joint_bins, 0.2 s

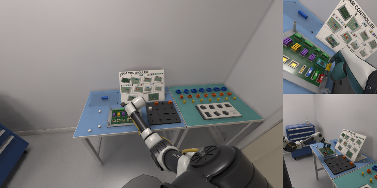R joints 23 11 75 -8 -64 30, 561 -366 82, 0 0 -100, 87 -50 0, 12, tips 15 27 124, 15 64 125, 7 45 63, -10 43 56, -22 42 51. Torso joints 390. Base. Head -36 40. Camera 68 -54 761, 61 -45 -65, -59 -81 1

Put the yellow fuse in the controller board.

131 114 125 112 127 132 0 128 128 128 128 128 128 128 128 128 128 128 128 128 128 128 128 128 128 128 128 128
